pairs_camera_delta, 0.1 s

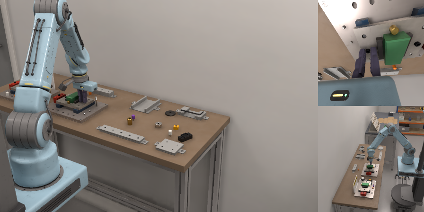R -339 -31 1642, 0 90 43, -88 -20 43, 12. Base. Camera 743, 0 -90 -43

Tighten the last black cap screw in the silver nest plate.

position x=+0 y=+1 z=-3 rotation rx=-0.1 ry=-23.0 rz=-11.1
